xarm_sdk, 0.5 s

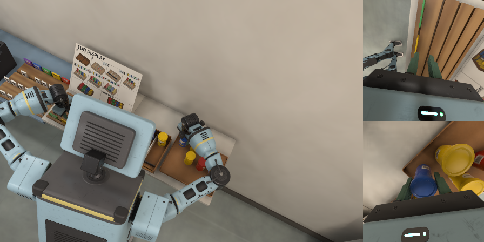R 543 -286 923, 0 -1 -100, -59 -81 0, 54. L 452 364 939, 1 0 -100, 99 -16 0, 24. Base. Camera -170 -263 2335, 50 2 -86, 28 -95 14
right.set_servo_cartesian([542.6, -286.2, 923.1, 179.8, -0.4, -36.2])
right.set_gripper_position(414)
left.set_servo_cartesian([452.2, 363.6, 938.8, 179.7, -0.2, 80.8])
left.set_gripper_position(186)
base.move(0.0, 0.0, 0.0)

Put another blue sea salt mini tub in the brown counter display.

right.set_servo_cartesian([524.5, -249.8, 1037.1, 179.8, -0.1, -33.6])
right.set_gripper_position(368)
left.set_servo_cartesian([452.0, 363.5, 939.0, 179.7, -0.2, 80.8])
base.move(-0.1, 0.0, 0.0)
